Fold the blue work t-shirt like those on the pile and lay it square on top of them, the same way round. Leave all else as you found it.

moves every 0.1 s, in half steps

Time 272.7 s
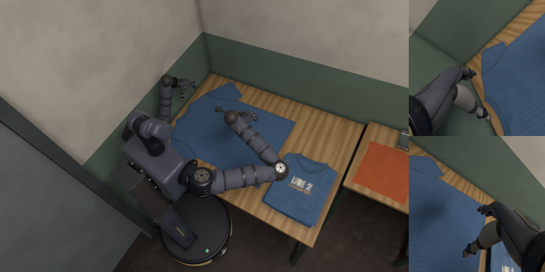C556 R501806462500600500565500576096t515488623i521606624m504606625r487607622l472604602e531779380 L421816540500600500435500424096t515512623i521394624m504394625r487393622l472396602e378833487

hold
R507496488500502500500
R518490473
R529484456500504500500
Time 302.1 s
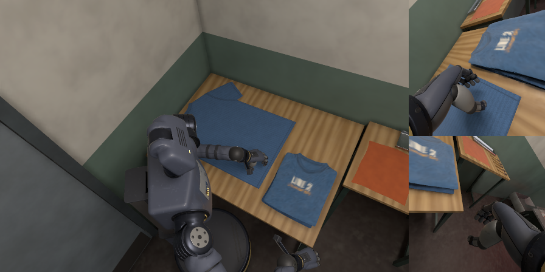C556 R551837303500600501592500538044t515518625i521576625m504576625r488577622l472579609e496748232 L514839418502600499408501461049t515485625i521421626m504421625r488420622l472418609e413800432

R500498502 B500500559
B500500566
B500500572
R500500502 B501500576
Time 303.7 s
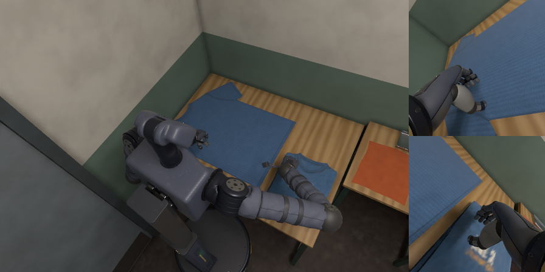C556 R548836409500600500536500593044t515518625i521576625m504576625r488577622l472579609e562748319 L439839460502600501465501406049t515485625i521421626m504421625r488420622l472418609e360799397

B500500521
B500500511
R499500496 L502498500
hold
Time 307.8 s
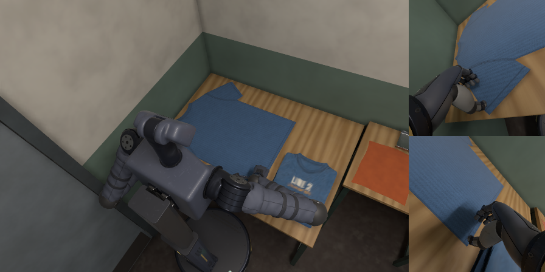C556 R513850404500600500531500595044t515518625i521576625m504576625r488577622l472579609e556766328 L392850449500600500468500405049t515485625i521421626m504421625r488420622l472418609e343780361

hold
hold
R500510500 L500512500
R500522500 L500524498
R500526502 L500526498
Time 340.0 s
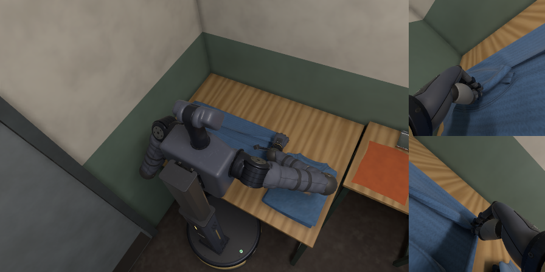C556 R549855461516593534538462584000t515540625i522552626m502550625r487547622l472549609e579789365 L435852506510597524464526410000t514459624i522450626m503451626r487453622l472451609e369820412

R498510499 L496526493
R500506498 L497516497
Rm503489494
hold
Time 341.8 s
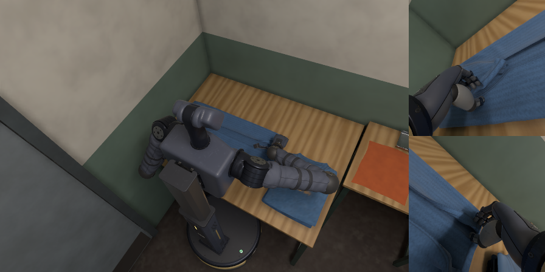C556 R546857456509597521539478589028t515525624i521568625m504568625r488568622l473570609e580786365 L433855500505599511463512408027t515474624i521432625m504432625r487433622l473430609e367819413

R490504482481500509500t501509499i500498500m500499500 L493500479485500508500i500501500
R491502481481500509500t501513497i500496499m500498499 L494500477485500508500
R489502480483500506500m500497499r500498500e508484508 L495500479485500506500
R489500480483500506500t500503500m500498500l500499500 L493500479485500506500
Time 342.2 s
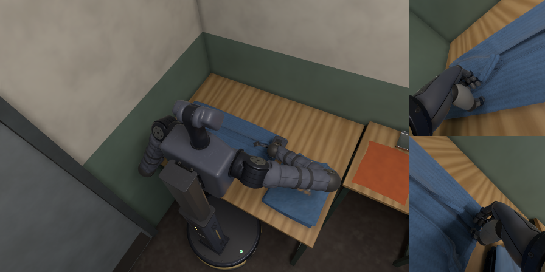C556 R544857452503600508540492591013t516538622i521565624m504566624r488564622l472566609e582784366 L432855495500600500463501407027t515474624i521433625m504432625r487432622l473430609e367819416

R490498482481498509500t499497501i500501500 L493500481485500506500
R490496484481500509500t499495502r500499500l500498500 L496498482485500506500
R490488484485500508500r500498500 L496488482487500505500
R490476484489500505500t500497501i500501501 L495478481489500505500
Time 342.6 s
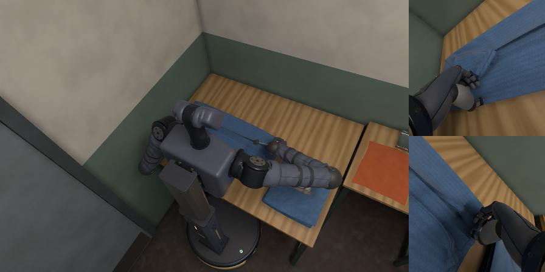C556 R542856448498600495540505592016t515534623i521566624m504566625r488563622l472564609e583781368 L430855491496599490463489408026t515474624i521433625m504432625r487432622l473430609e366820418

R494466485492500502500 L496468482
R495460489l500499500 L497460488
R496458493t500493501i500501500m500502500r500506500l500506500 L496458493
R497458497 L497462497
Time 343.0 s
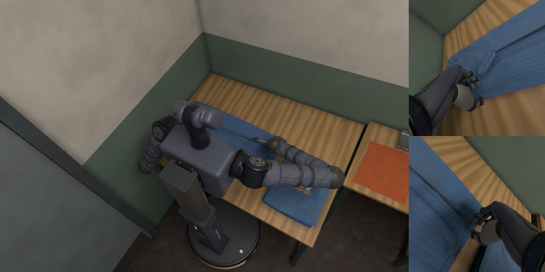C556 R541849445497600492540509591018t515533624i521566625m504566625r488562622l472564609e584777366 L430848488495599487463487408026t515474624i521433625m504432625r487432622l473430609e365819420

R498462499 L500476500
R500468500
R500480500e506484501
L500500500
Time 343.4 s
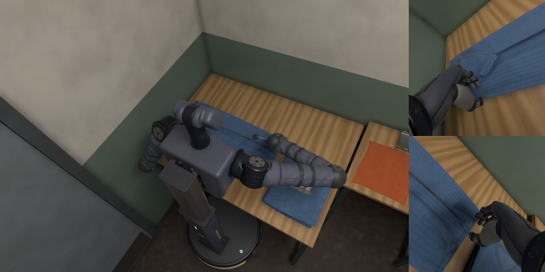C556 R540841445497600492540509591026t515526625i521567625m504567625r488567622l472570609e585774366 L430844488495599487464486408026t515474624i521433625m504432625r487432622l473430609e366820422

R500500500
hold
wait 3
R500502502
hold
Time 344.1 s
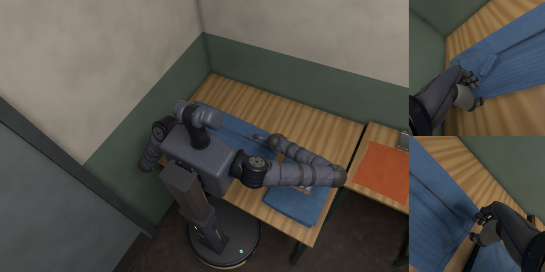C556 R540842445497600492540509591026t515526625i521567625m504567625r488567622l472570609e585774366 L430844488495599487464486408026t515474624i521433625m504432625r487432622l473430609e366820422

hold
hold
B496500500
B484500500
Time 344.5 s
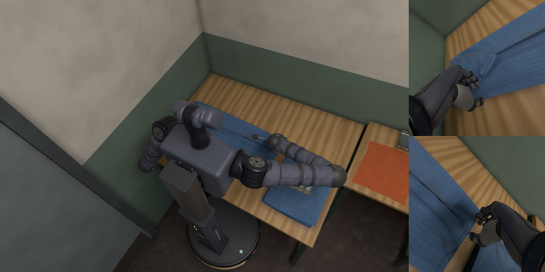C556 R540842445497600492540509591026t515526625i521567625m504567625r488567622l472570609e585774366 L429844488495599487464486408026t515474624i521433625m504432625r487432622l473430609e365820422

B469500499
R496494493502500500500 B461500499
R494494491 B463500499
L498498499500500500500 B476500500
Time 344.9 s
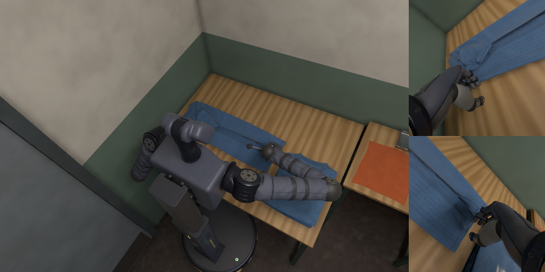C556 R532841431497600493540508591026t515526625i521567625m504567625r488567622l472570609e577774354 L421843475495599488463487408026t515474624i521433625m504432625r487432622l473430609e358820410

hold
hold
L506504507
hold
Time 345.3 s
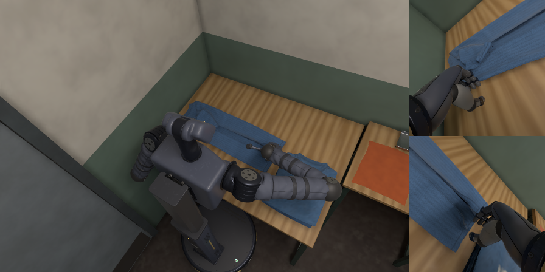C556 R532842431497600492540509591026t515526625i521567625m504567625r488567622l472570609e576774352 L421844474495599487463486408026t515474624i521433625m504432625r487432622l473430609e356820408

hold
hold
hold
hold
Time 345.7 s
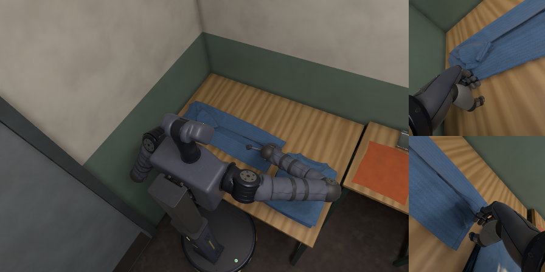C556 R531842431497600492540508591026t515526625i521567625m504567625r488567622l472570609e576774352 L420844474495599487463486408026t515474624i521433625m504432625r487432622l473430609e356820408

hold
hold
R497498497500496500500t500493500i500507500m500507500r500507500l500507500 L515492503502506500500t500507500i500493500m500493500r500493500l500493500
R498498499502490500500 L533486509503512497500
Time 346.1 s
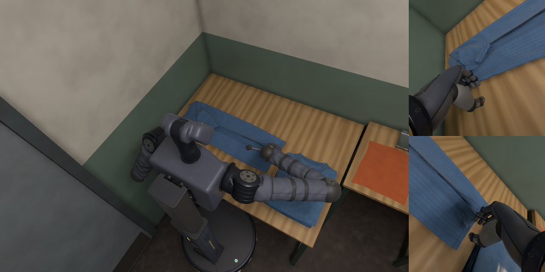C556 R531841430497600492538508592033t515523625i521571625m504571625r488571622l472574609e576774352 L423843474495599488461487409034t515477624i521429625m504428625r487429622l472426609e357820409

R498498499502488500500 L544482512503514497500m500495500
R497498497502486500500 L550482511503516497500r500498500
R497498495502484500500 L554480512505518495500
R496498493502484500500 L556478511505520495500
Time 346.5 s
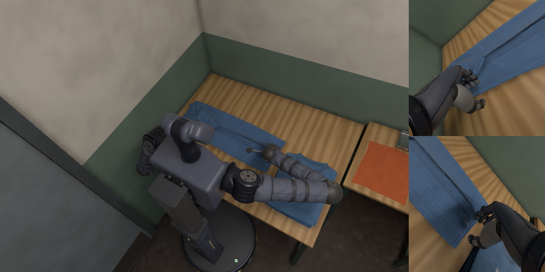C556 R530841430498600493529507595040t515519625i521574625m504574625r488574622l472577609e576772349 L432839477496600491451491413040t515481624i521426625m504426625r487425622l472423609e362823419

R495496495500482502500 L560478510505520495500
R495498495500482502500 L566478511507522494500
R497498495502482500500 L570480510507522494500
R494498493502480500500 L572480508507524494500
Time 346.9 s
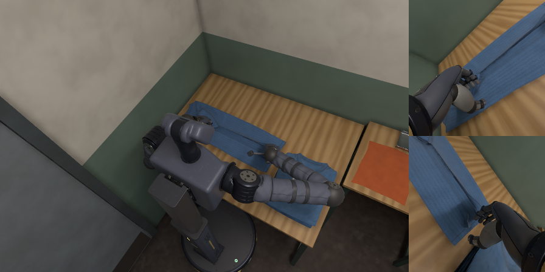C556 R529841428499600494514506599040t515519625i521574625m504574625r488574622l472577609e576771346 L448834479499600497436497423040t515481624i521426625m504426625r487425622l472423609e370826430

R494498493502478501500 L573482505506524492500
R494498493502478501500 L575484505506526492500
R496498493502478500500 L579486504506526492500
R494498493502476500500 L579488502508526492500
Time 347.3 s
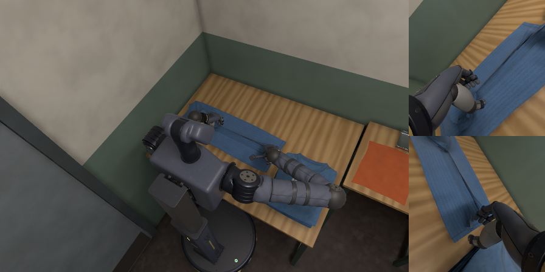C556 R528840427500600496498504600040t515519625i521574625m504574625r488574622l472577609e576769343 L465831481504600502422504437040t515481624i521426625m504426625r487425622l472423609e380827439

R495500495502476501500 L580492500508528492500
R495500495502478501500 L582496497505528495500
R494500493502476500500 L583500497503528497500
R494498493504476499500 L587502494502528500500
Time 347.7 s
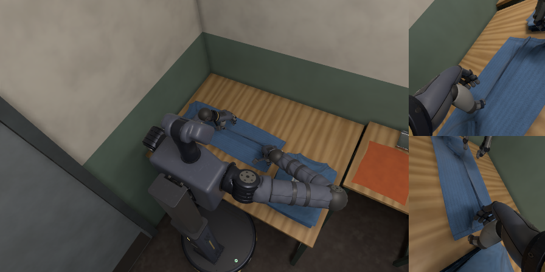C556 R527840426500600497480503598040t515519625i521574625m504574625r488574622l472577609e577766341 L482830480507600504411508455040t515481624i521426625m504426625r487425622l472423609e392827446

R496498493504476501500e503480493 L588504489500530500500
R494500493502476501500e503482497 L587504487499530502500
R495500495502476501500 L589506487499528502500
R494500493502476500500 L591506485500528500500e565478530
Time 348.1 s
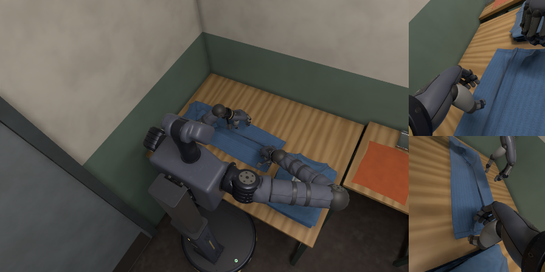C556 R526840424500600500463500593040t515519625i521574625m504574625r488574622l472577609e577763340 L502832478505600502403506475040t515481624i521426625m504426625r487425622l472423609e407824453

R497500495502476500500 L586508482500528500500e555470540
R495502495500478500500 L584510482500526500500e547460552
R493504496500478500500 L580512481498526500500e546454555
R493508496500478500500 L576514482498526500500e552458537
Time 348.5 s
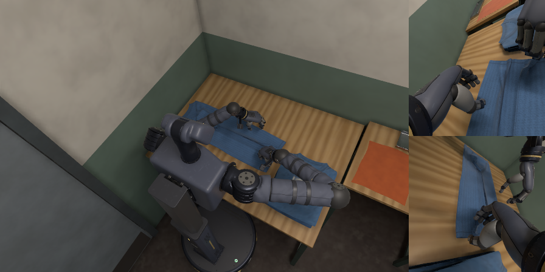C556 R525841423501600501447500585040t515519625i521574625m504574625r488574622l472577609e577761341 L520834474504600501400504495040t515481624i521426625m504426625r487425622l472423609e419816463

R495512497500478500500 L572514483500524500500e559468515
R495512497500478500500 L569514479500524500500
R495514497500480500500 L563516479499522502500
R493516497500482500500 L557520482500520502500
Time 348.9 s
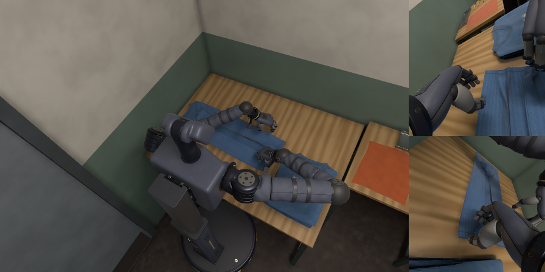C556 R524843423500600501436500577040t515519625i521574625m504574625r488574622l472577609e578760345 L532837470503600500401503510040t515481624i521426625m504426625r487425622l472423609e432810465

R494516499498482500500 L554526483500520502500
R494514499500482500500 L549532482500518500500
R494514499500484500500 L545534481500516500500e543478490
R493514497500486500500 L539534483500514502500e539472499
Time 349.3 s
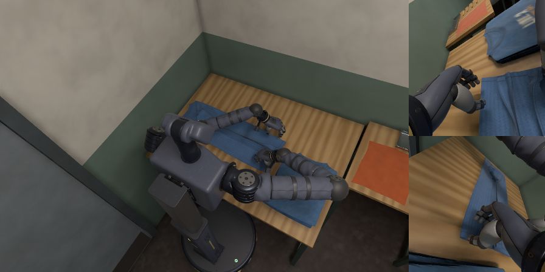C556 R522847423500600500426500567040t515519625i521574625m504574625r488574622l472577609e578761348 L544844466501600500403501525040t515481624i521426625m504426625r487425622l472423609e442805462

R496512499500488500500 L536530485500514502500e537468501
R496512499500490500500 L528528489500512500500e533474498
R498506499500494500500 L517516494e518484498
hold
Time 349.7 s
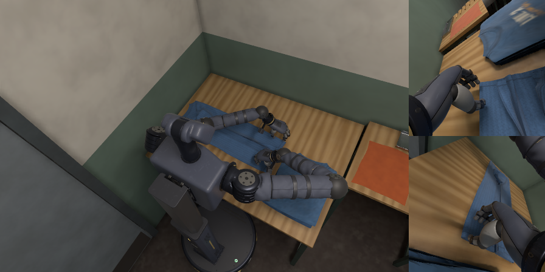C556 R522849422500600500422500563040t515519625i521574625m504574625r488574622l472577609e578761351 L549849464500600500405500532040t515481624i521426625m504426625r487425622l472423609e449800462

hold
R498500500
hold
R500502502 L500502502
